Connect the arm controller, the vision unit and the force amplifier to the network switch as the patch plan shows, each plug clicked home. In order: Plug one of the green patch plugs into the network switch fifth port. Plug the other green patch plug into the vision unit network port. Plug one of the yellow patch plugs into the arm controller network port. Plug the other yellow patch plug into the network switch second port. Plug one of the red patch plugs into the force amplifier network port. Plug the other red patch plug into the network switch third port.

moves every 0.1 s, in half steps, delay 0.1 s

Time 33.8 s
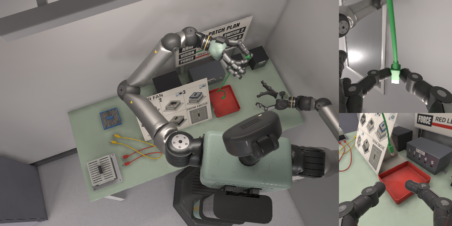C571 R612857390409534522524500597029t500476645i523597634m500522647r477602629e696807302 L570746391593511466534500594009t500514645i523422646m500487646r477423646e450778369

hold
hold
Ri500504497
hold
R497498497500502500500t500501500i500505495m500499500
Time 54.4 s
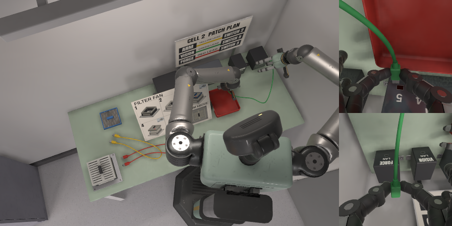C571 R632846441486591538406500466008t500486644i523578645m500512646r477579645e680754354 L574892427500594535403509477009t500514645i523423646m500487646r477423645e511784387

hold
hold
hold
hold
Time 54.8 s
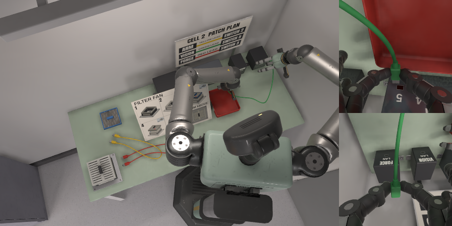C571 R632846441486591538406500466008t500486644i523578645m500512646r477579645e680754354 L574892427500594535403509477009t500514645i523423646m500487646r477423645e511784387

hold
hold
hold
hold
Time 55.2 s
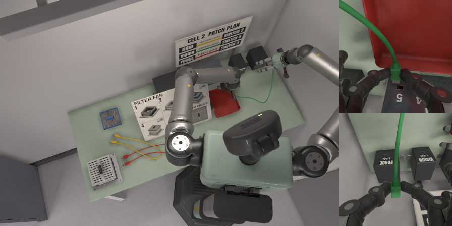C571 R632846441486591538406500466008t500486644i523578645m500512646r477579645e680754354 L574892427500594535403509477009t500514645i523423646m500487646r477423645e511784387

hold
hold
hold
hold
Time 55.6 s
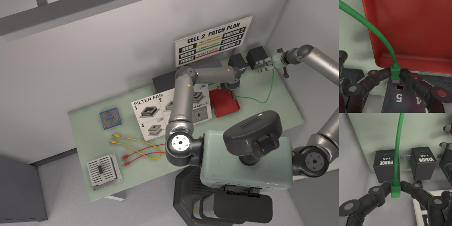C571 R632846441486591538406500466008t500486644i523578645m500512646r477579645e680754354 L574892427500594535403509477009t500514645i523423646m500487646r477423645e511784387

hold
hold
hold
hold
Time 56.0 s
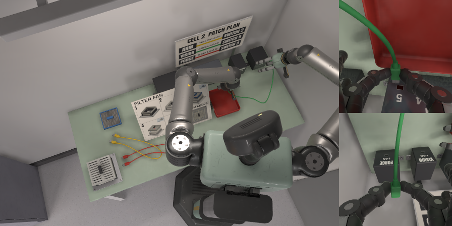C571 R632846441486591538406500466008t500486644i523578645m500512646r477579645e680754354 L574892427500594535403509477009t500514645i523423646m500487646r477423645e511784387

hold
hold
hold
hold
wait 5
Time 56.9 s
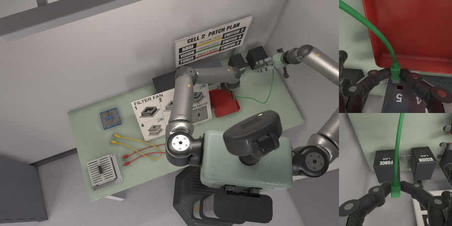C571 R632846441486591538406500466008t500486644i523578645m500512646r477579645e680754354 L574892427500594535403509477009t500514645i523423646m500487646r477423645e511784387

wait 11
L499498497
hold
hold
hold
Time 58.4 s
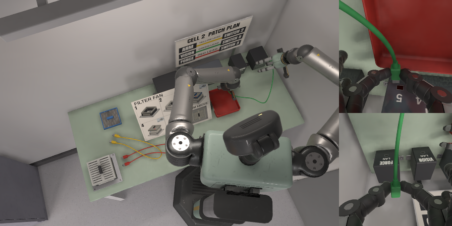C571 R632846441486591538406500466008t500486644i523578645m500512646r477579645e680754354 L574892427500594535403509477009t500515645i523423646m500487646r477423645e512784387

hold
hold
hold
hold
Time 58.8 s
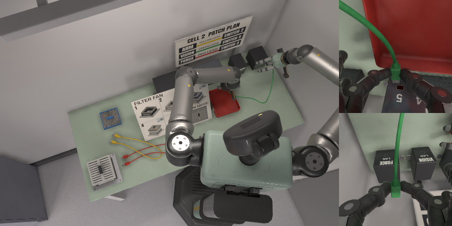C571 R632846441486591538406500466008t500486644i523578645m500512646r477579645e680754354 L574892427500594535403509477009t500515645i523423646m500488646r477423645e512784387

hold
hold
hold
hold
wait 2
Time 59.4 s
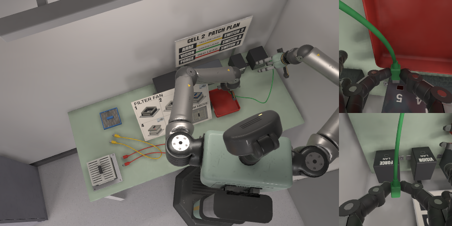C571 R632846441486591538406500466008t500486644i523578645m500512646r477579645e680754354 L574892427500594535403509477009t500515645i523423646m500488646r477423645e512784387

hold
hold
hold
hold
hold
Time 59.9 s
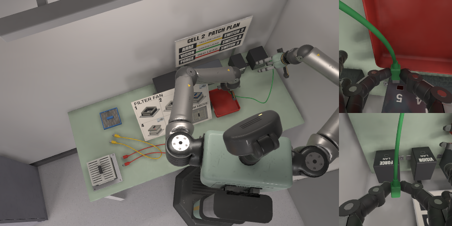C571 R632846441486591538406500466008t500486644i523578645m500512646r477579645e680754354 L574892427500594535403509477009t500515645i523423646m500488646r477423645e512784387

hold
hold
hold
hold
hold
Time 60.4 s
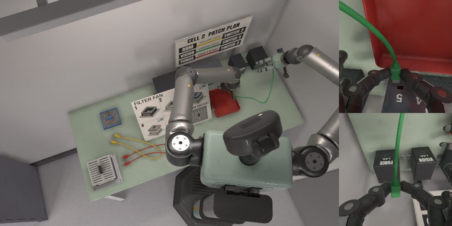C571 R632846441486591538406500466008t500486644i523578645m500512646r477579645e680754354 L574892427500594535403509477009t500515645i523423646m500488646r477423645e512784387

hold
hold
hold
hold
hold
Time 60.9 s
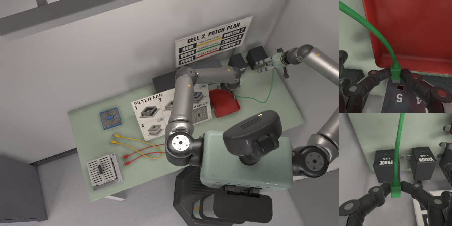C571 R632846441486591538406500466008t500486644i523578645m500512646r477579645e680754354 L574892427500594535403509477009t500515645i523423646m500488646r477423645e512784387

hold
hold
hold
hold
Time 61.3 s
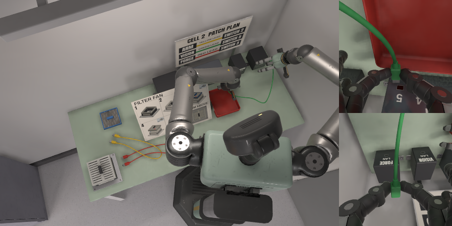C571 R632846441486591538406500466008t500486644i523578645m500512646r477579645e680754354 L574892427500594535403509477009t500515645i523423646m500488646r477423645e512784387

hold
hold
hold
hold
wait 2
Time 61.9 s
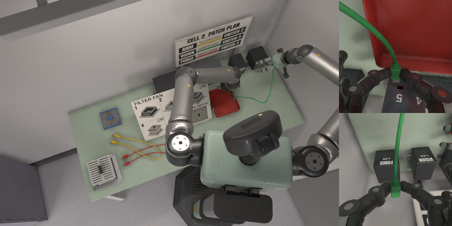C571 R632846441486591538406500466008t500486644i523578645m500512646r477579645e680754354 L574892427500594535403509477009t500515645i523423646m500488646r477423645e512784387

hold
hold
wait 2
L486504516496498505500t500490496i500499499m500517492r500499500
L476508533494496508500t500488495m500519490
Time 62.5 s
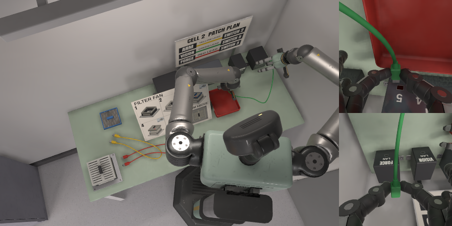C571 R632846441486591538406500466008t500486644i523578645m500512646r477579645e680754354 L574892427500594534403508476009t500515645i523423645m500488646r477423645e513784387

L480506530495498511500t500487495i500499500m500520490
L487502518499500513500
L492500512
L493498510
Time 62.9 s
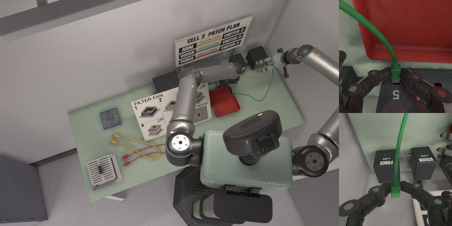C571 R632846441486591538406500466008t500486644i523578645m500512646r477579645e680754354 L570893434491594532403500475009t500515645i523422645m500488646r477422645e518785386

L490498513
L488498517t500485494m500522489
L489498519t500482492m500526486
L488498521t500479490m500529483
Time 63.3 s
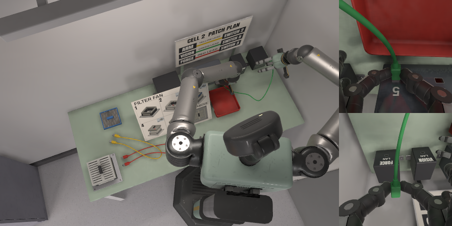C571 R632846441486591538406500466008t500486644i523578645m500512646r477579645e680754354 L570893436491594532403500475009t500515645i523422645m500488646r477422645e518785386

L486496527t500477488m500533480
L485496528t500474487m500536477
L485496528t500472484m500539474
hold
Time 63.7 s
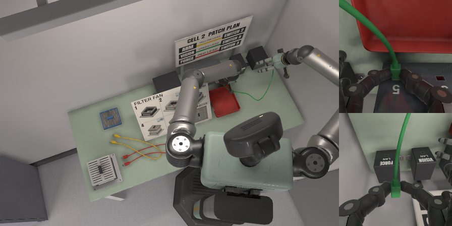C571 R632846440486591538406500466008t500486644i523578645m500512646r477579645e680754354 L569893437491595531403499475008t500514644i523422645m500488645r477422645e519785386

hold
hold
hold
hold
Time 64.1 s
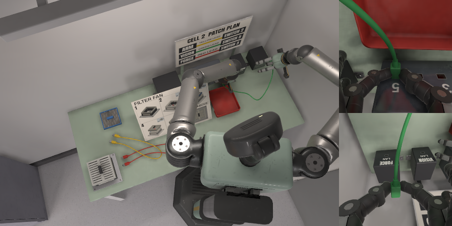C571 R632846441486591538406500466008t500486644i523578645m500512646r477579645e680754355 L569893438491595531403499475007t500513644i523422645m500488645r477422645e518785386

hold
hold
hold
hold
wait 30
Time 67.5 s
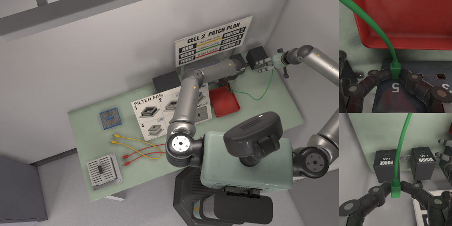C571 R632846441486591538406500466008t500486644i523578645m500512646r477579645e680754354 L569893438491595531403499475007t500513644i523422645m500488645r477422645e518785386

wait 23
L491496516
L497496503
L502496490
L503498488
hold
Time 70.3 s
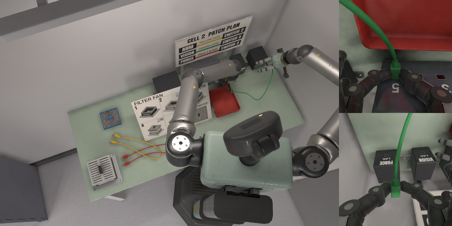C571 R632846441486591538406500466008t500486644i523578645m500512646r477579645e680754354 L569893438491594532403499475008t500514644i523422645m500488645r477422645e518785386

L498496495
L498496499t500479489m500531482
L498496499t500492497m500512495
L498496499t500501500m500500501
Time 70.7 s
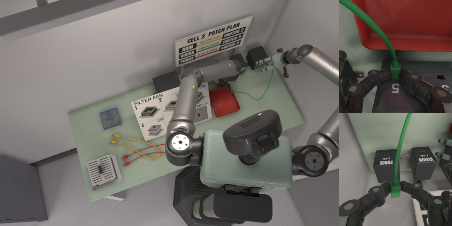C571 R632846441486591538406500466008t500486644i523578645m500512646r477579645e680754354 L569893438491594532403499475008t500514644i523422645m500488645r477422645e518785386

Lm500499500
hold
Lt500500499m500500499
Lt500502499m500498499
hold
Lt500502500m500498500
Lt500501500
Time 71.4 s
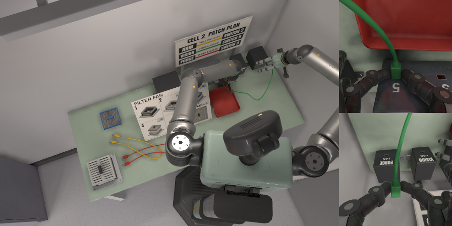C571 R632846441486591538406500466008t500486644i523578645m500512646r477579645e680754354 L569893438491594532403499475016t500518644i523422645m500485645r477422645e518785386

L498496495i500489494m500498501r500489494
L501484487t500501501i500484490r500485491e505488502
L505470478t500502501i500482488m500498501r500481488
L505454474i500487491r500486490
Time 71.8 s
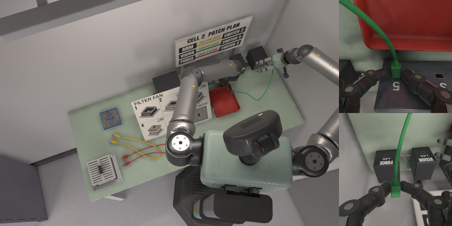C571 R632846441486591538406500466008t500486644i523578645m500512646r477579645e680754354 L570890436491594532403500475019t500519645i523408637m500483646r477409638e517782387

R497500497 L502444475i500491493r500489492
R489516495500498500500 L491430481i500495496
R479538493 L476424485502502501500i500496497
R471558491498496499500 L465412491r500499499e457446509
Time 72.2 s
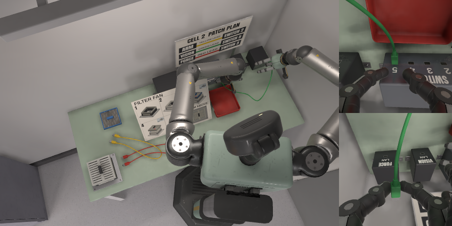C571 R630850440485591538406499465008t500486644i523578645m500512646r477579645e679756355 L568876431491594533403500476020t500520645i523399630m500482647r477398630e511774389

R463572490496496500500 L458404492504502502500e451438507
R459580488497496501500 L455404489504502502500e455426502
R456584487497494501500 L453404488504504502500r500498498e458412497
R447576485496494500500 L453406488504504502500e461404489
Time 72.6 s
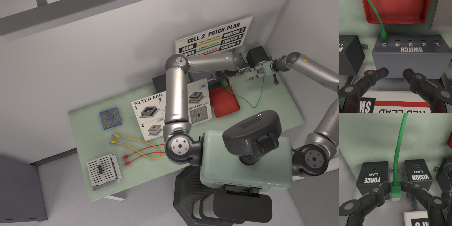C571 R621868439484592534408498461008t500486644i523578645m500512646r477579645e673765360 L559855430492593536403500478020t500520645i523397629m500482647r477399631e499757389

R437570483495492502500 L448404488504502502500e453414483
R437560483495492502500 L443408486504502502500e449420477
R443552490496494500500 L438414486504504502500e445422471
R459552499498496499500 L436420487505504502500e439438469
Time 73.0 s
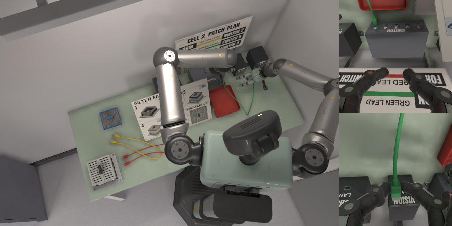C571 R609882436481594529410495457008t500486644i523578645m500512646r477579645e664774366 L547835428492591540402500480020t500520645i523397629m500482647r477399631e487738384

R477554507500498500500 L440430487506504501500e439458469
R489548510 L453446488e455460469
R494540508 L465462491502502501500e473460473
R500522504 L481480494e489476484
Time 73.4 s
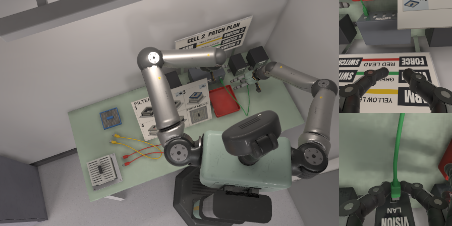C571 R605893438481594529410495456008t500486644i523578645m500512646r477579645e657781368 L536823426493590543402501482020t500520645i523397629m500482647r477399631e476728377

L495492496
hold
hold
R498498499
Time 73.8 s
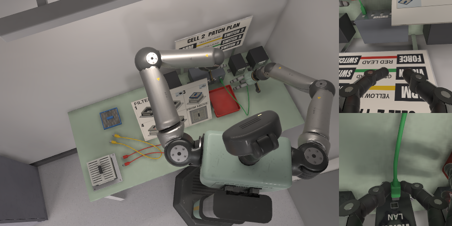C571 R605894438481594529410495456008t500486644i523578645m500512646r477579645e656782368 L535823426493590543402500482020t500520645i523397629m500482647r477399631e476727376

hold
R498496505498502504500t500525487m500462475
R494496519495506507500t500526486m500461474
R491496525492506508500m500461473
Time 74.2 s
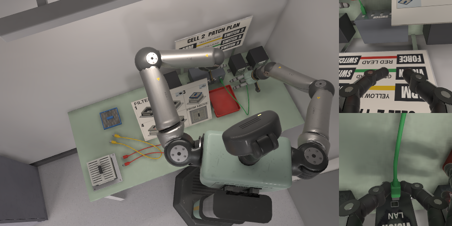C571 R605894441479594528410492458008t500486644i523578645m500512646r477579645e654783369 L535822425492590543402500482020t500520645i523397629m500482647r477399631e476727376

R491498520
R494498515
R493498510 L499498497
R495496511500500500500
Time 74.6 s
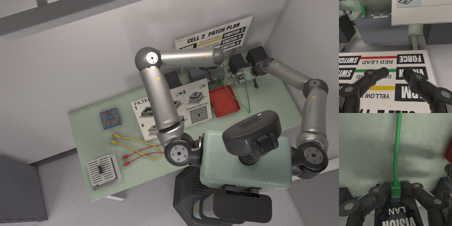C571 R603894445478594526409490459008t500487644i523578645m500512646r477579645e650784370 L535823426492590543402500482020t500520645i523397629m500482647r477399631e476727376

R494496513498500499500
R492496518
R489494524504500495500
R488494523507500494500
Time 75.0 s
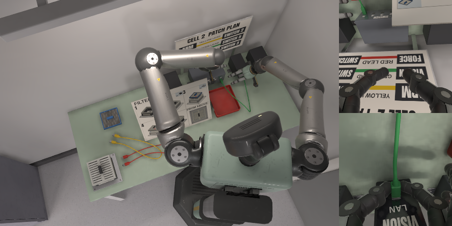C571 R602894447480595525409491459008t500487644i523578645m500512646r477579645e645785372 L535822425492590543402500482020t500520645i523397629m500482647r477399631e476727376

R488490527507500494500
R489492524
hold
hold
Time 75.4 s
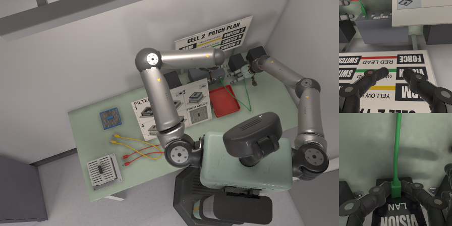C571 R602894448482595526409494459008t500487644i523578645m500512646r477579645e642785372 L536822425492590543402500482020t500520645i523397629m500482647r477399631e476727376

R491492520
hold
R492492512
R498496499
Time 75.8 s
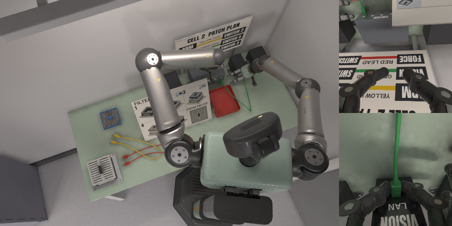C571 R602894448482595526409494459008t500487644i523578645m500512646r477579645e643785372 L535822425492590543402500482020t500520645i523397629m500482647r477399631e476727376

R501498494
R501498494
R499496497
R497498503 L500496496502500501500
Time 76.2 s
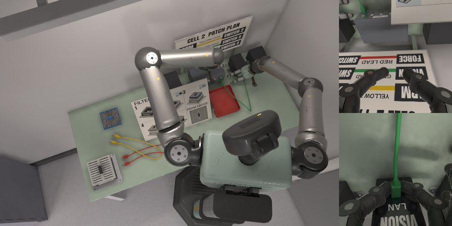C571 R602894448482594527409494459008t500487644i523578645m500512646r477579645e646784372 L535823426492590543402500482020t500520645i523397629m500482647r477399631e476727376

R495498507t500514494m500478489
Rt500499500m500499500
Rm500500501
Rt500499500m500500499
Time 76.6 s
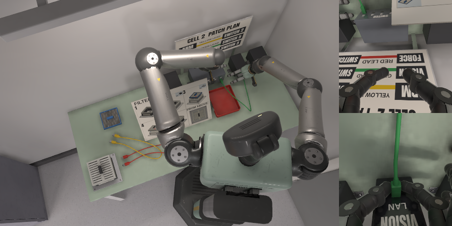C571 R602894448482594527409494459011t500485644i523578645m500514647r477579645e644785372 L535822425492590543402500482020t500520645i523397629m500482647r477399631e476727376

Rm500500499
Rt500499500
Rt500497500m500502500
hold
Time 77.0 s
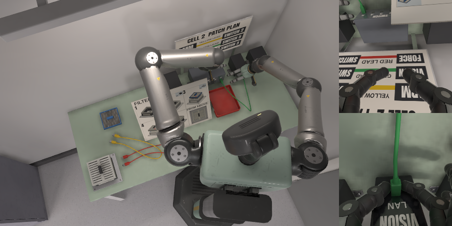C571 R601894449482594527409494459014t500484644i523578645m500515646r477579645e644785372 L535822426492590543402500482020t500520645i523397629m500482647r477399631e476727376

hold
Ri500507497m500501500r500507496
R504490491t500499500i500514492m500502500r500513492
R507476479t500499501i500514492r500517489
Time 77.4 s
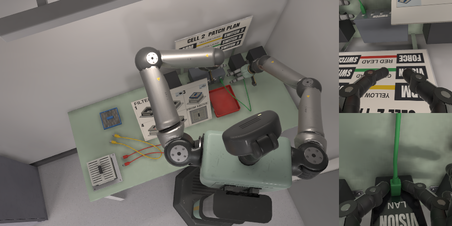C571 R602894448482594527409494459018t500482644i523584642m500517646r477585642e645784372 L535822426492590543402500482020t500520645i523397629m500482647r477399631e476727376

R510460474t500498501i500513491r500513491
R509450471i500511492r500510492e536462494
R499446462502496501500t500495500i500509493m500504500r500507495e535458496
R484450447501490503500t500492500m500508500r500505496
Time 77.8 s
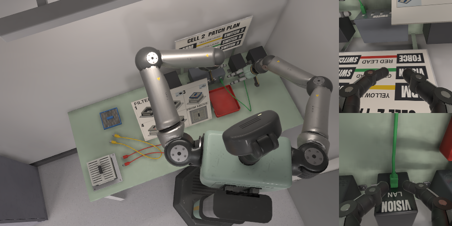C571 R603884442481594528409495458022t500480645i523599632m500519646r477600631e655776370 L535822426492590543402500482020t500520645i523397629m500482647r477399631e476727376

R472456431500486504500t500490500i500504497m500510500
R462458418501484507500t500488500m500511500
R456456411503482508500t500489500m500511500
R457456409503482508500t500492500
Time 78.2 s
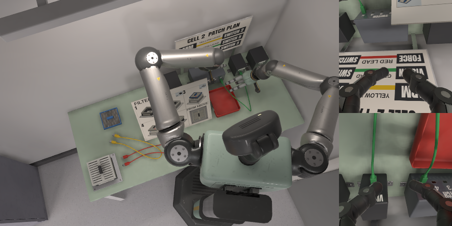C571 R595874425474593527415492448046t500468645i523603629m500531646r477602629e666770365 L535822426492590543402500482020t500520645i523397629m500482647r477399631e476727376

R456458411501482507500t500495500e526478485
R456460411501482507500e521478487
R457460415501482507500
R459460416501482507500
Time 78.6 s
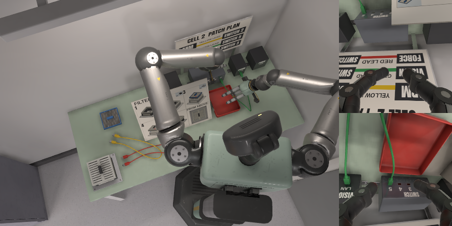C571 R585865406466591525424488436054t500463645i523603629m500535646r477602629e671766362 L535822426492590543402500482020t500520645i523397629m500482647r477399631e476727376

R466466428501486507500
R474474445500488504500
R485484465499492502500
R492492483
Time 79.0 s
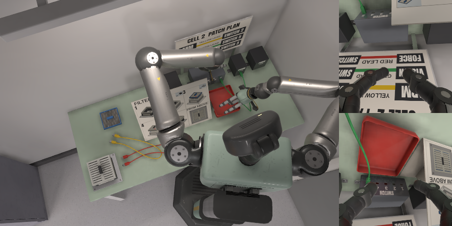C571 R579860394461589522430487430054t500463645i523603629m500535646r477602629e674765360 L535822426492590543402500482020t500520645i523397629m500482647r477399631e476727376

hold
hold
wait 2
R501498498
hold
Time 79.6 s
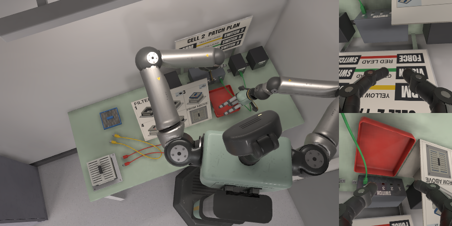C571 R579860394460589522430486430054t500463645i523603629m500535646r477602629e674765360 L535822426492590543402500482020t500520645i523397629m500482647r477399631e476727376

R503498499 B500501500
R504498500 B499502501
R504500502 B498502501
R504498500 B498502501
R507498499 B498503501
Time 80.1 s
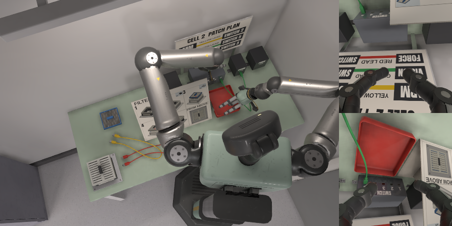C571 R579860394460589522430486430054t500463645i523603629m500535646r477602629e673765359 L534823425492590543402500482020t500520645i523397629m500482647r477399631e475727376

R510498502 B498504501
R511500505 B497504501
R511500505e505496498 L499500497 B496505501
R512498503502502501500e507496494 B496505501
